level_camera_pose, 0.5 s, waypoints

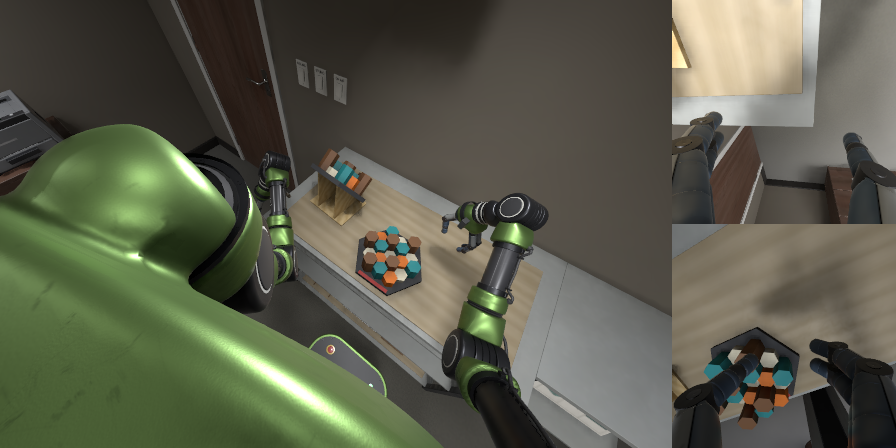R 381 647 362, -1 100 0, 53 0 -85, 56, tips 0 -37 146, 12 36 147, -12 36 146. L -266 762 593, -6 97 23, -75 11 -66, 126, tips 0 75 145, 12 -74 147, -12 -74 147. Base. Camera 849, 0 84 54, 100 0 0
R595662341499600500553500415056t500500500i500500500m500500500 L434691398494597523425511434126t500500500i500500500m500500500 B500500500

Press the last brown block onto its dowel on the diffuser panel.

done
